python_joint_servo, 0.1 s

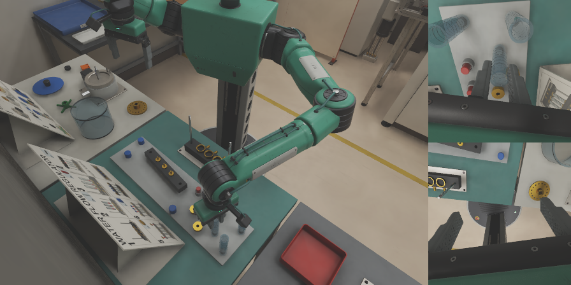R joints 132 37 -100 105 -54 97 -113, 481 -142 360, 0 0 -100, 0 -100 0, 110. L joints 98 33 -103 69 99 -84 93, 732 260 95, 0 0 -100, 85 -53 0, 23. Torso joints 594. Camera 1052 388 826, -60 -26 -75, -42 91 2
right.servo_j([2.301, 0.641, -1.742, 1.830, -0.943, 1.691, -1.964])
right.gripper.move(0.110)
left.servo_j([1.715, 0.577, -1.804, 1.205, 1.735, -1.472, 1.621])
left.gripper.move(0.023)
torso.move(0.594)

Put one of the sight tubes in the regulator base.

left.servo_j([1.726, 0.579, -1.798, 1.208, 1.739, -1.486, 1.623])
left.gripper.move(0.000)
